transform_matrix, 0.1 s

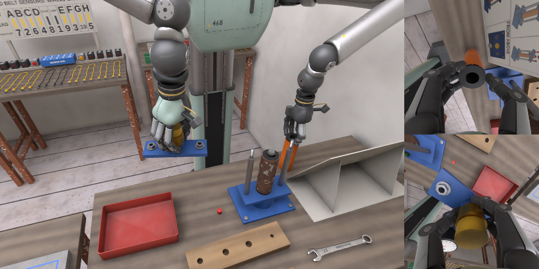R 453 -275 338, -7 -4 -100, 51 -86 0, 37, tips 0 -30 145, 23 9 147, 0 25 146, -23 16 146. L 353 184 171, 0 0 -100, 96 -28 -1, 48, tips 0 35 145, 23 -19 146, 0 -31 146, -23 -24 146. Base. Camera 927 -318 734, -76 19 -62, 26 96 -3
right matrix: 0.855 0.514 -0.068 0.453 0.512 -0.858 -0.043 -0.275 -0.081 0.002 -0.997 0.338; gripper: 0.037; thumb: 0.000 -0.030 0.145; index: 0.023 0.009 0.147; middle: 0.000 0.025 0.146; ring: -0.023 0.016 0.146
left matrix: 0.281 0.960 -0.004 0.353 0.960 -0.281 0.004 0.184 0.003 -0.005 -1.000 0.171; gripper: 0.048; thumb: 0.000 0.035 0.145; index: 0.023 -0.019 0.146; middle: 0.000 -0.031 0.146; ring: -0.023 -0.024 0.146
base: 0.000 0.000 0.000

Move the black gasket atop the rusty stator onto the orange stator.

right matrix: 0.855 0.514 -0.075 0.453 0.512 -0.858 -0.041 -0.274 -0.085 -0.003 -0.996 0.343; gripper: 0.023; thumb: 0.000 -0.009 0.138; index: 0.023 0.001 0.144; middle: 0.000 0.012 0.142; ring: -0.023 0.003 0.141
left matrix: 0.256 0.967 -0.005 0.353 0.967 -0.256 0.005 0.184 0.003 -0.006 -1.000 0.170; gripper: 0.034; thumb: 0.000 0.034 0.145; index: 0.023 -0.018 0.146; middle: 0.000 -0.030 0.146; ring: -0.023 -0.023 0.146
